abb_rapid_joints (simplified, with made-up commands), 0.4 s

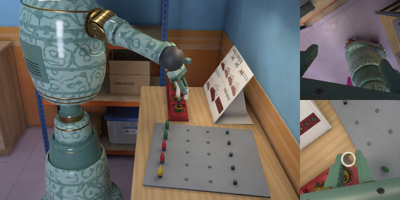R joints 32 78 -52 130 79 -116 -19, 344 -443 180, 17 -47 -87, -94 -33 0, 21. L joints 83 59 -91 119 110 -100 91, 399 262 212, 0 0 -100, 0 -100 0, 110. Torso joints 378. Base. Camera -768 -1257 849, 65 60 -47, 69 -72 1
T_ROB_R: MoveAbsJ [32.1,77.9,-51.8,129.6,79.0,-116.2,-19.2], v10, fine, tool0;
T_ROB_R: g_MoveTo 21.0;
T_ROB_L: MoveAbsJ [83.3,59.4,-90.9,119.0,110.2,-100.3,91.3], v10, fine, tool0;
T_ROB_L: g_MoveTo 110.0;
Set_torso [377.8];
Set_base [0.0,0.0,0.0];

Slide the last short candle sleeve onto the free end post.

T_ROB_R: MoveAbsJ [37.6,65.1,-56.0,127.8,83.4,-131.0,-10.5], v200, fine, tool0;
T_ROB_R: g_MoveTo 15.0;
